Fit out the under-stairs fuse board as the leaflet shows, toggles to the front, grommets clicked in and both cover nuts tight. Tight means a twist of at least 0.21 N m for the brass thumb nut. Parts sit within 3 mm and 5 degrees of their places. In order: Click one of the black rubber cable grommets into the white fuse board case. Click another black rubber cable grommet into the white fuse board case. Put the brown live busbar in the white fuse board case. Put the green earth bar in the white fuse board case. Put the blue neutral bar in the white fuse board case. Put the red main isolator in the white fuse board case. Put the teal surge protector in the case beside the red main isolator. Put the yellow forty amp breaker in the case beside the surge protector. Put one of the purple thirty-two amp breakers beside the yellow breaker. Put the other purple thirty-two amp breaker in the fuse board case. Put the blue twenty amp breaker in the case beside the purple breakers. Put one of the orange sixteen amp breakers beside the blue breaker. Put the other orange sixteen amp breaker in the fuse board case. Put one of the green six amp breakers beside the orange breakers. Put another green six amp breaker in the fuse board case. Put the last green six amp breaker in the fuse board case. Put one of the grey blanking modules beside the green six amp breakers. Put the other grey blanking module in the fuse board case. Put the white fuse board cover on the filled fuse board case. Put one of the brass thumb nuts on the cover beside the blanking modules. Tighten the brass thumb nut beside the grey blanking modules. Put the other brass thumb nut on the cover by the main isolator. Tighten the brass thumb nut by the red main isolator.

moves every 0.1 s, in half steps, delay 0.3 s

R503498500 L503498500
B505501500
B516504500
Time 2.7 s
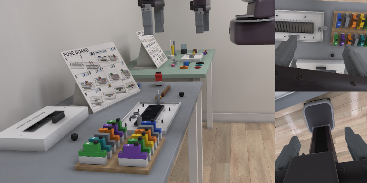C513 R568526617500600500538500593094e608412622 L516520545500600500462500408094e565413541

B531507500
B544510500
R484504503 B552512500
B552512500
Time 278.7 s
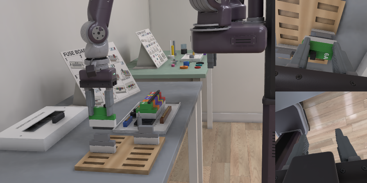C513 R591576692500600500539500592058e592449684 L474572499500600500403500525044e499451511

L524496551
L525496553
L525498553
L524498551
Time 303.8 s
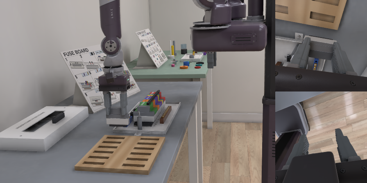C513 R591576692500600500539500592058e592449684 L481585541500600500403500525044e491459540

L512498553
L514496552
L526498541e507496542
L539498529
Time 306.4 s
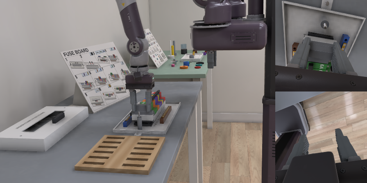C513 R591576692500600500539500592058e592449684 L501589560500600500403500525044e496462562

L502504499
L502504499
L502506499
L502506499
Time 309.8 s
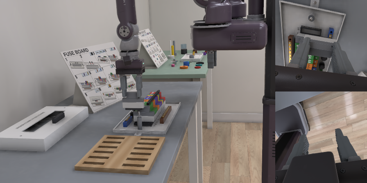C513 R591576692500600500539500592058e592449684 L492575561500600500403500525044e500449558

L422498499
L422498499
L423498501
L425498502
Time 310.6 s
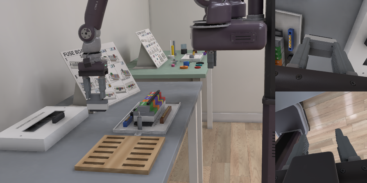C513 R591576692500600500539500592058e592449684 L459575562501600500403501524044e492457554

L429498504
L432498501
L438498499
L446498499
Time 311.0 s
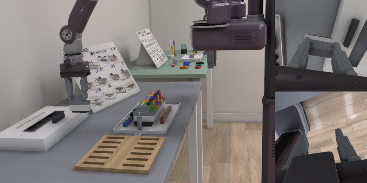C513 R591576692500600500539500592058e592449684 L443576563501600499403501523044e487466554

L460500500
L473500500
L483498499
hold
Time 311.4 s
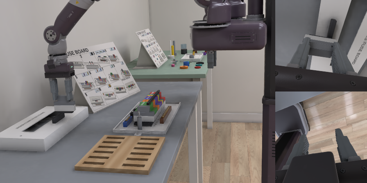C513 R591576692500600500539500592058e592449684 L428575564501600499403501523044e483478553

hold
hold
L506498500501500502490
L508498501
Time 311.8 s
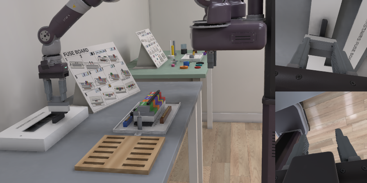C513 R591576692500600500539500592058e592449684 L425576564500600499403500523044e482481553

L517498501
L527498503
L540496503
L546494504
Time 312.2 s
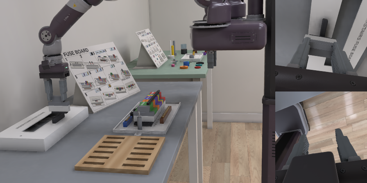C513 R591576692500600500539500592058e592449684 L426576564500600500403500523044e483478553

L552494505500502497500
L555496505
L556496504
L557496501
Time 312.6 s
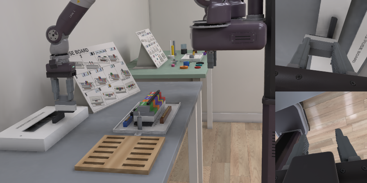C513 R591576692500600500539500592058e592449684 L433575565499600500403499523044e485472554

L557496498
L557498498
L555500499
L555502499
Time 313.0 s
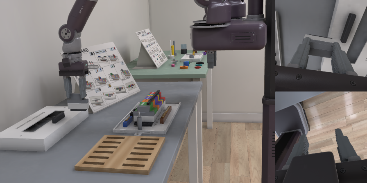C513 R591576692500600500539500592058e592449684 L444575566500600500403500524044e488464556

L557504498500502500500
L556506494
L557508492
L556510494
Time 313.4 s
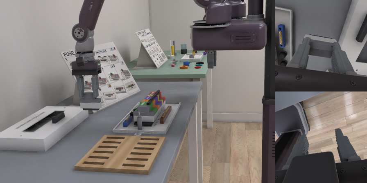C513 R591576692500600500539500592058e592449684 L457575566500600500403500524044e492457557

L553508494
L553508494
L554508492
L553510491
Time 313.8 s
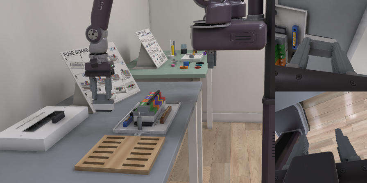C513 R591576692500600500539500592058e592449684 L468577565499600500403500525044e495455558

L550510491
L553510491
L553508491
L555508489
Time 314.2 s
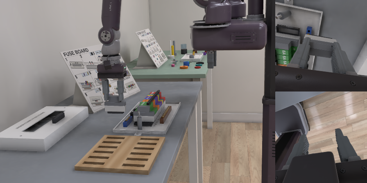C513 R591576692500600500539500592058e592449684 L478579564500600500403500525044e496454558

L558508487
L555506487
L549508486
L542512490
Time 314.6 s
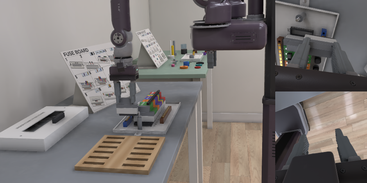C513 R591576692500600500539500592058e592449684 L489581562500600500403500525044e498455559

L529518496
L516520500
L507518499
L503510497
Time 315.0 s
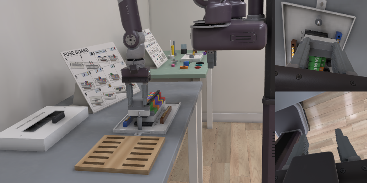C513 R591576692500600500539500592058e592449684 L500584560500600500403500525044e499457561

L500504497
hold
hold
hold
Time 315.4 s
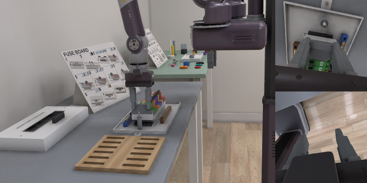C513 R591576692500600500539500592058e592449684 L501587560500600500403500525044e498460561

hold
L503502503
L504504505
L504504502
L502504499
L502504499
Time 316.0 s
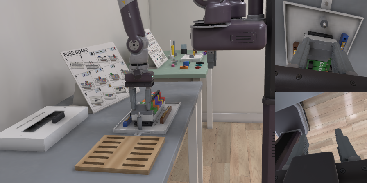C513 R591576692500600500539500592058e592449684 L501588561500600500403500525044e498461562

L502504499
L502504499
L502506499
L502506499
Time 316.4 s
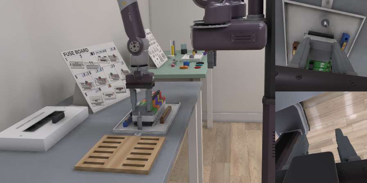C513 R591576692500600500539500592058e592449684 L502589561500600500403500525044e498462562

L502506499
L500506500
L500508500
L502500499
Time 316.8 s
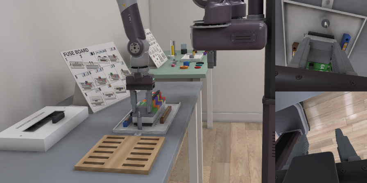C513 R591576692500600500539500592058e592449684 L502590561500600500403500525044e497463563

hold
hold
hold
hold
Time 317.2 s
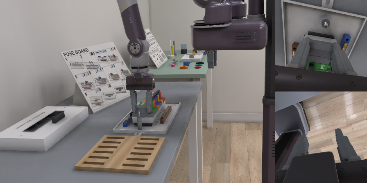C513 R591576692500600500539500592058e592449684 L502590561500600500403500525044e497463563

hold
L500496497502500499514
L500494497
L502494499
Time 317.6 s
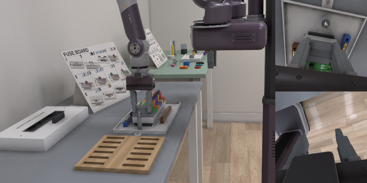C513 R591576692500600500539500592058e592449684 L502590561500600500403500525044e497463563

L502494499
L502496499
hold
hold
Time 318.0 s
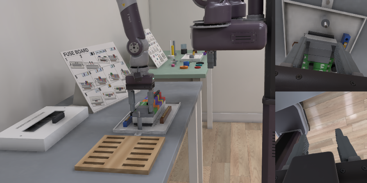C513 R591576692500600500539500592058e592449684 L502590561501600500403500525058e497463562

L502494499
L502486499
L502474499
L499464498
L487458498
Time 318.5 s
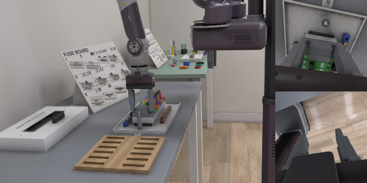C513 R591576692500600500539500592058e592449684 L502589561501600500403500525058e498462562

L472460498
L451474498
L433492500
L426504501498498501500
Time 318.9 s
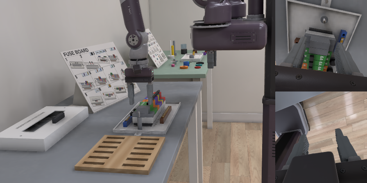C513 R591576692500600500539500592058e592449684 L501582561500600500403500525058e500455561

L426504501
L423500501
L426500501
L425502499
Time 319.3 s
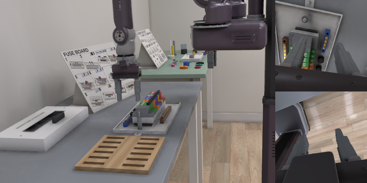C513 R591576692500600500539500592058e592449684 L488579562500600500403500524058e498453559

L425504499
L423502501
L423502501
L423502501501500502500
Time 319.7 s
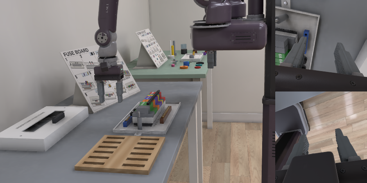C513 R591576692500600500539500592058e592449684 L472580562500600500403500524058e494457556

L426504501
L425504502501498502500
L428504502
L428502502
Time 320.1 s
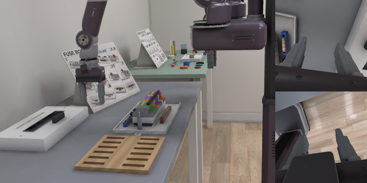C513 R591576692500600500539500592058e592449684 L454581563501600500403501524058e488465555

L426502501
L425506502
L429514501
L449532500
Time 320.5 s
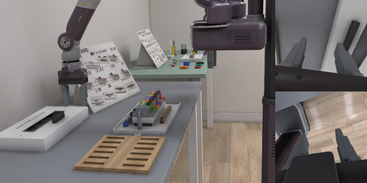C513 R591576692500600500539500592058e592449684 L438582563501600500403501523058e484475554

L472548498
L489550499
L497542500
L502530499
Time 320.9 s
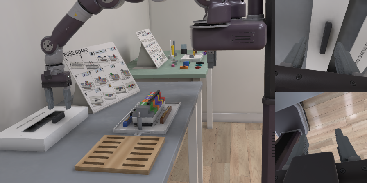C513 R591576692500600500539500592058e592449684 L426585564501600500403501523058e482489553

L502516499
hold
hold
hold
